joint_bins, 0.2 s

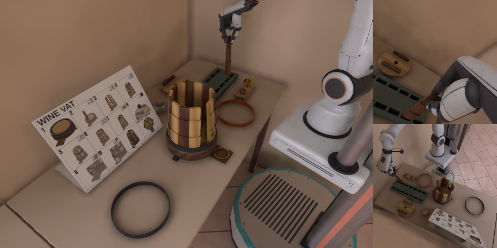R joints 15 5 111 14 40 -50, 620 -82 1016, -3 0 -100, 99 14 -4, 0, tips 21 52 176, 23 79 179, 9 64 90, -14 60 80, -31 59 72. Torso joints 483. Camera -69 865 1533, 53 -51 -68, -69 -72 0

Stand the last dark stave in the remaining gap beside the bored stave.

119 111 146 118 122 149 0 128 128 128 128 128 128 128 128 128 128 128 128 128 128 128 128
